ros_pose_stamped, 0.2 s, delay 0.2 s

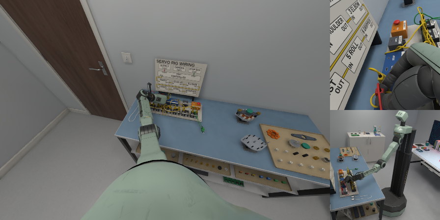R 852 -101 77, 73 -27 -63, -44 -89 -14, 0, tips 19 42 149, 22 67 151, 8 54 76, -13 51 67. Base. Head -8 50. Camera 106 -10 778, 64 -9 -76, -13 -99 0
pose: {position: {x: 0.8521, y: -0.1010, z: 0.0773}, orientation: {x: 0.871, y: -0.236, z: 0.430, w: 0.037}}
gripper: {position: 0.0000}
thumb: {thumb_x: 0.0187, thumb_y: 0.0425, thumb_z: 0.1494}
index: {index_x: 0.0219, index_y: 0.0670, index_z: 0.1511}
middle: {middle_x: 0.0085, middle_y: 0.0542, middle_z: 0.0758}
ring: {ring_x: -0.0134, ring_y: 0.0514, ring_z: 0.0668}
base: {forward: 0.0000, left: 0.0000, turn_left: 0.000}
head: {pan: -0.133, tilt: 0.869}

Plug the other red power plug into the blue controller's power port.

pose: {position: {x: 0.8526, y: -0.0967, z: 0.0767}, orientation: {x: 0.872, y: -0.236, z: 0.428, w: 0.037}}
thumb: {thumb_x: 0.0217, thumb_y: 0.0650, thumb_z: 0.1418}
index: {index_x: 0.0258, index_y: 0.0459, index_z: 0.1428}
middle: {middle_x: 0.0085, middle_y: 0.0542, middle_z: 0.0759}
ring: {ring_x: -0.0135, ring_y: 0.0515, ring_z: 0.0668}
head: {pan: -0.131, tilt: 0.869}
